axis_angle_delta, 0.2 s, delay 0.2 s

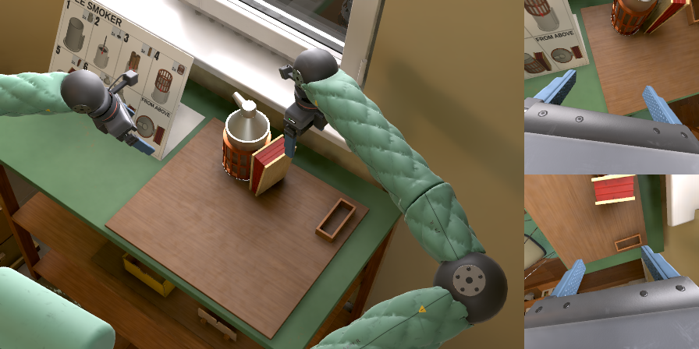R 760 -227 1101, 1 0 -100, 93 -37 1, 93. L 697 145 1024, 36 -34 -87, -67 -74 1, 110. Camera -221 -411 2320, 57 16 -81, 33 -94 5

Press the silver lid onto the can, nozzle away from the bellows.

right position: 0.1 0.0 0.0; rotation: -0.19 0.77 0.61 0.1; gripper: 9.0
left position: 0.0 0.0 0.0; rotation: 0.95 0.20 0.22 0.1
